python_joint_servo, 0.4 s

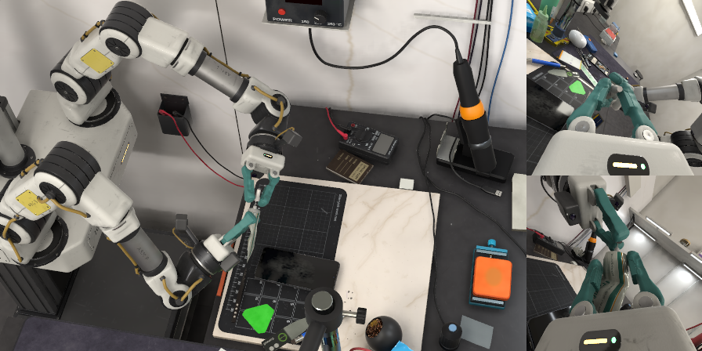R joints 10 32 -5 124 -53 -100 137, 511 -134 181, 65 67 36, 6 -52 85, 34. L joints -17 33 -8 91 -84 -78 86, 520 -100 211, 6 -99 -11, -87 -11 49, 10. Torso joints 474. Camera 812 -911 1493, -19 55 -82, 98 21 -8
right.servo_j([0.167, 0.563, -0.091, 2.157, -0.923, -1.740, 2.385])
right.gripper.move(0.034)
left.servo_j([-0.303, 0.583, -0.146, 1.591, -1.458, -1.356, 1.495])
left.gripper.move(0.010)
torso.move(0.474)

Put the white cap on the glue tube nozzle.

right.gripper.move(0.000)
left.servo_j([-0.311, 0.591, -0.140, 1.598, -1.449, -1.344, 1.479])
left.gripper.move(0.005)
